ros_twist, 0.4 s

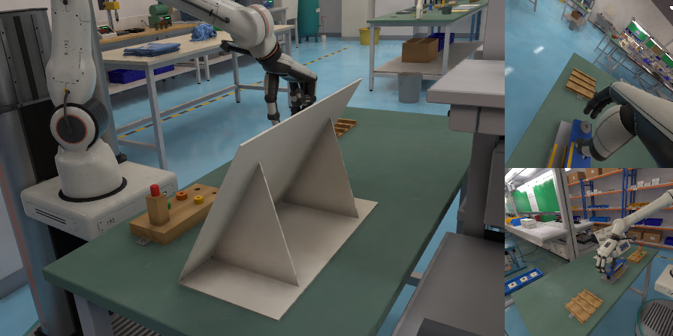R 410 396 101, 0 0 -100, 17 99 0, 59, tips 22 26 177, 34 106 178, 9 106 178, -14 57 94, -31 56 84. Base. Camera 1080 -646 465, -57 73 -37, 81 59 -7

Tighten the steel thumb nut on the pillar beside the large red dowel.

twist: {linear: {x: 0.000, y: 0.000, z: 0.000}, angular: {x: 0.00, y: 0.00, z: 0.00}}
gripper: {position: 0.044}
thumb: {thumb_x: -0.002, thumb_y: 0.012, thumb_z: 0.000}
index: {index_x: 0.000, index_y: -0.021, index_z: 0.000}
middle: {middle_x: 0.000, middle_y: -0.016, middle_z: 0.000}
ring: {ring_x: 0.000, ring_y: 0.000, ring_z: 0.000}
little: {little_x: 0.000, little_y: 0.000, little_z: 0.000}
cmd_vel: {linear: {x: 0.000, y: 0.000}, angular: {z: 0.000}}
